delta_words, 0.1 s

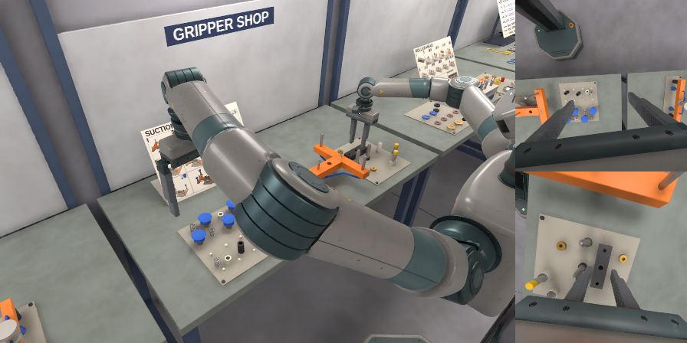R 435 817 1322, 1 100 0, -69 1 72, 46. L -139 511 605, 0 100 0, -73 0 -69, 128. Base. Camera 887, -1 59 81, 100 2 0

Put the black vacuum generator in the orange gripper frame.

R left 1 down 7 cw 3 L right 0 tipaway 0 B500500500
